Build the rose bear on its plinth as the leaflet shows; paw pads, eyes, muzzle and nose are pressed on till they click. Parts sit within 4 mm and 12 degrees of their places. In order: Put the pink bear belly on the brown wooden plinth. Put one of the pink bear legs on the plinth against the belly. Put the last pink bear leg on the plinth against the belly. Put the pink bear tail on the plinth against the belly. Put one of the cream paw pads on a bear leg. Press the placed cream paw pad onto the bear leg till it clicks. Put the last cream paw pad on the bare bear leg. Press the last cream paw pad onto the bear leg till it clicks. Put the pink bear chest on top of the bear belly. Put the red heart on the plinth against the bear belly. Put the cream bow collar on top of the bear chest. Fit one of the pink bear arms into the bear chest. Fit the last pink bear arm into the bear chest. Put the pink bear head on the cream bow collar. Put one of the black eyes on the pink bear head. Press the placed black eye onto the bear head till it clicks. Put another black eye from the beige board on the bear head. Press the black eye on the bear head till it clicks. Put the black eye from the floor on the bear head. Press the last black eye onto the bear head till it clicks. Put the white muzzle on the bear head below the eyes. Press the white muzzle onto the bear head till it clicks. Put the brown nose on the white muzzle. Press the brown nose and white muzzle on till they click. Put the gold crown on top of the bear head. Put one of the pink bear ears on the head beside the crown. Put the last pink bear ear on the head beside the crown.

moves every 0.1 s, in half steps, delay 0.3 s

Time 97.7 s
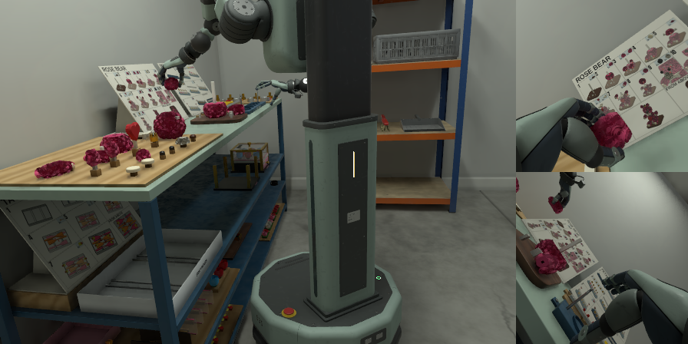C516 R505542707423562513437423497081t513490603i518589604m503589605r489590602e573515647 L420515621476592530596527495045t512491604i518434606m503434605r490435602e467416583

L567502563500522500500e516512519
L571504560502522500500e515516521
L568502559502520500500e525514521
L570502558500518500500e531514522
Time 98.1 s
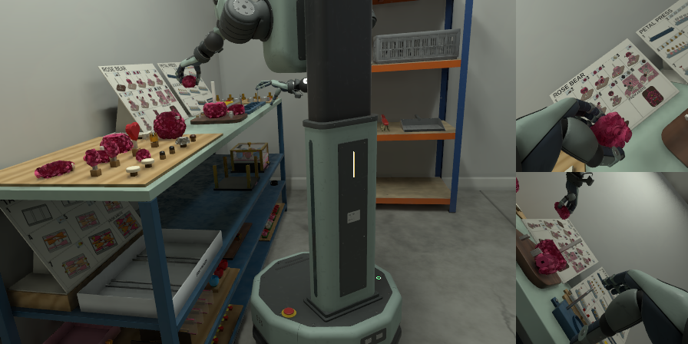C516 R505542707423562513437423497081t513490603i518589604m503589605r489590602e573515647 L435515636482592534594526478045t512491605i518434606m504433605r490435602e474417587

L572502556500516500500
L574502556502516500500e523520522
L568502547502516500500e507520521
L553502537500512500500e496520517
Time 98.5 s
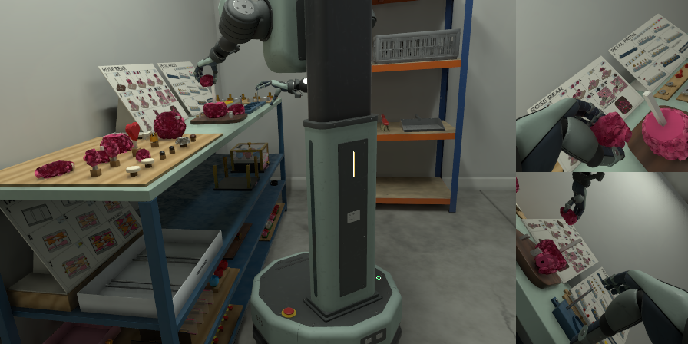C516 R505542707423562513437423497081t513490603i518589604m503589605r489590602e573515647 L451516650487592536590526464045t512491605i518434606m504433605r490435602e480420592

L537500527500508500500e495518513
L527500519502506500500t502481497
L519500512502506498500
L514498507e493508508
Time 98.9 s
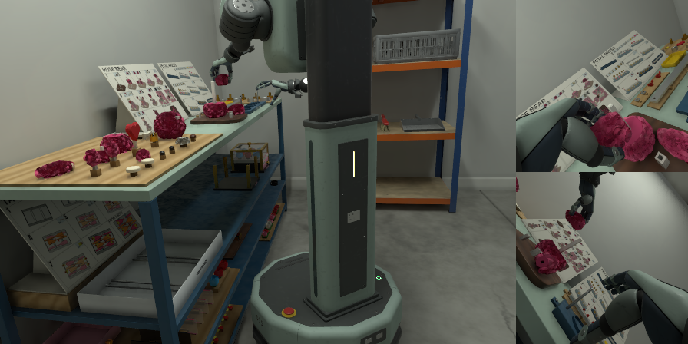C516 R505542707423562513437422497081t513490603i518589604m503589605r489590602e573515647 L464517661491592537585526455045t512491605i518434606m504433605r490435602e483424596

L507498503500502500500e489508506
hold
hold
L500498498
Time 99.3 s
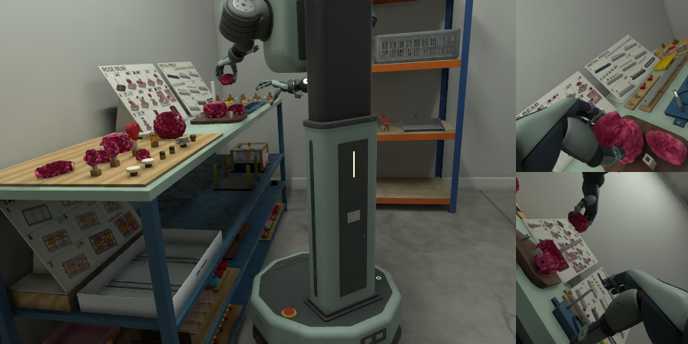C516 R505542707423562513437422497081t513490603i518589604m503589605r489590602e573515647 L469517664493592538584526453045t513491605i518434606m504433605r490435602e483425597

hold
L499500496500502500500
L499502496500506500500
L499504494500510500500
L501504494500516500500
L501506494500522500500
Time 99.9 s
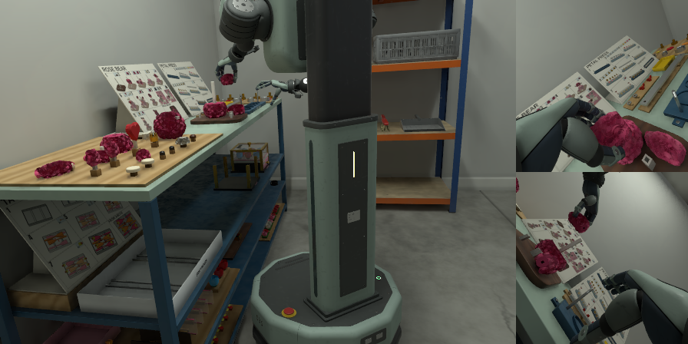C516 R505542707423562513437422497081t513490603i518589604m503589605r489590602e573515647 L469517664493592538584526452045t513491605i518434606m504433605r490435602e482425597

L501510494502526500500
L500512492500532500500
L500514492500534500500
L500514492500534498500
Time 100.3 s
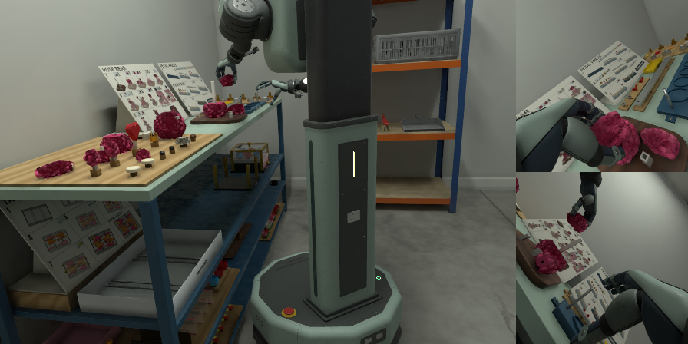C516 R505542707423562513437422497081t513490603i518589604m503589605r489590602e573515647 L469518663497592538577526442045t513491605i518434606m504433605r490435602e478425596

L502514491500536498500t500482497
L503512493502536500500
L501514494500534500500
L501514494500534500500
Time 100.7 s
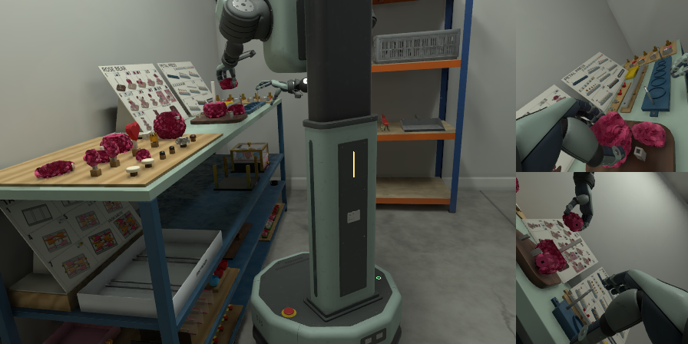C516 R505542707423562513437422497081t513490603i518589604m503589605r489590602e573515647 L469522662507593537560526425045t513491605i518434606m504433605r490435602e468424593

L503514493500536500500
L503514493500536500500
L503512493500536500500
L503512493502536500500
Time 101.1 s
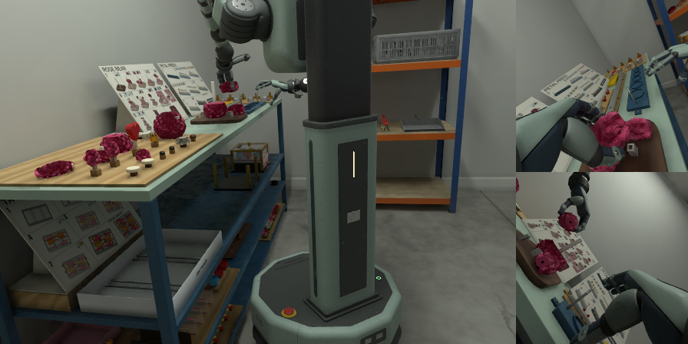C516 R505542707423562513437422497081t513490603i518589604m503589605r489590602e573515647 L470525661517592534539526412045t513491604i518434606m504433605r490435602e455427589

L503512495502536500500
L503512493500536500500
L503512493500534500500
L501520496500530498500
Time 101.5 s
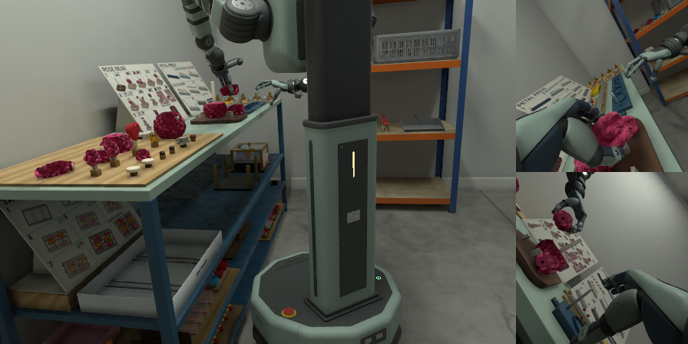C516 R505542707423562513437423497081t513490603i518589604m503589605r489590602e573515647 L471528660525592529513526404045t513491604i518434606m504433605r490435602e447433586

L497530497500526498500
L493538497500516500500
L492542500500506500500
L494536499
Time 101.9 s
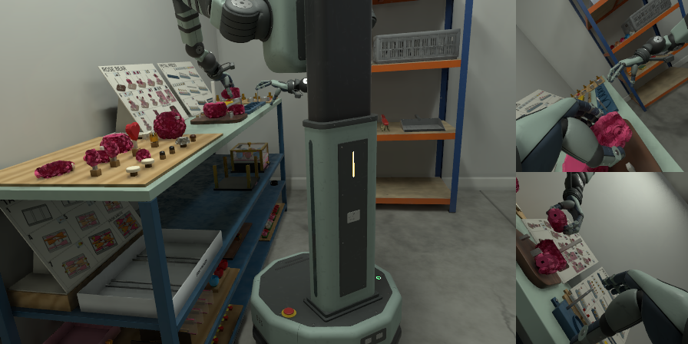C516 R505542707423562513437423497081t513490603i518589604m503589605r489590602e573515647 L471532658532592521488526404045t513491604i518434606m504433605r490435602e442439587

L495526497
L497516497t499482497
L500508498
hold
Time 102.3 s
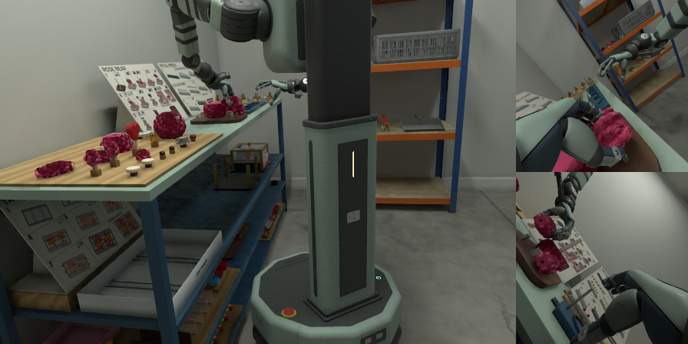C516 R505542707423562513437423497081t513490603i518589604m503589605r489590602e573515647 L469541659534592519481526405045t513491604i518434606m504433605r490435602e440447590

hold
hold
hold
hold
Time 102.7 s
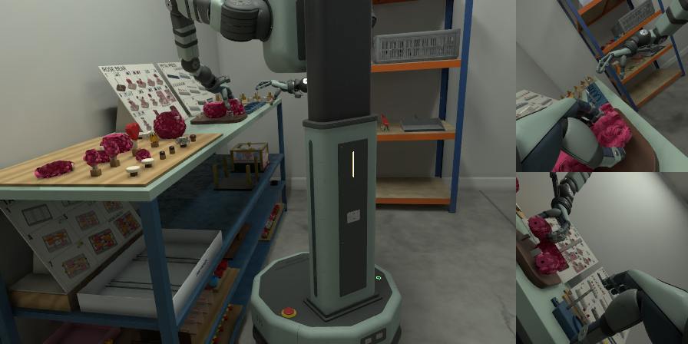C516 R505542707423562513437423497081t513490603i518589604m503589605r489590602e573515647 L469543658534592519481526405045t512491604i518434606m504433605r490435602e440449590

L497500497
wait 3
L502500498
L502502498
L502504498
L502504498t501481498i499510498
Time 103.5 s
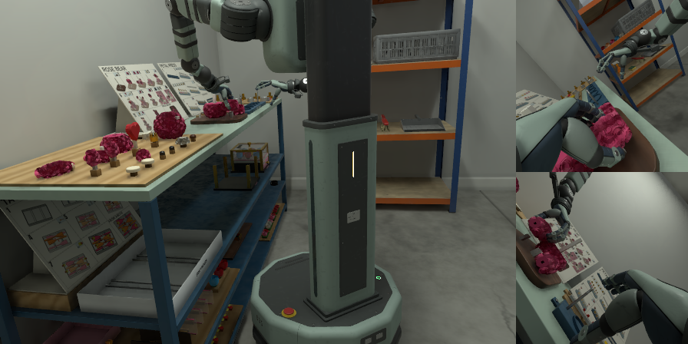C516 R505542707423562513437423497081t513490603i518589604m503589605r489590602e573515647 L469543658534592519481526405045t512491604i518434606m504433605r490435602e439449590

L499504496
L499504496
L500502498500500502500
hold
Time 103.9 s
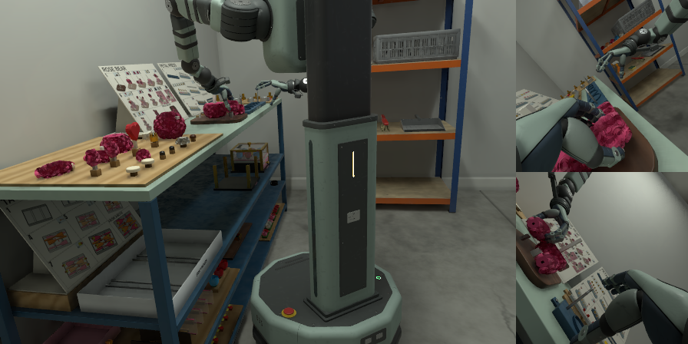C516 R505542707423562513437423497081t513490603i518589604m503589605r489590602e573515647 L469544658534592519481526405045t512491604i518434606m504433605r490435602e439450590

L502498498
hold
hold
hold
